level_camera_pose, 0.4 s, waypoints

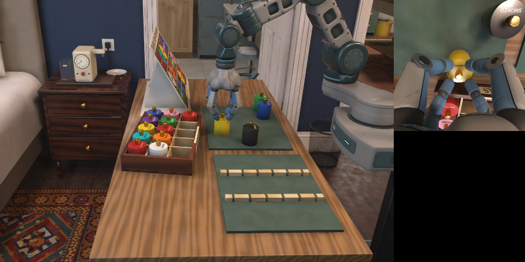R 97 502 1199, 0 100 0, -68 0 -73, 35, tips 0 -27 157, 27 0 157, 0 27 158, -27 0 158. Base. Camera 585, 1 43 90, 100 -2 0
R524625550500600500432500427035t500500500i500500500m500500500r500500500 B500500500

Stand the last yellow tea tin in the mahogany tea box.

R524625550500600500432500427026t500506499i494500499m500493498r509500498
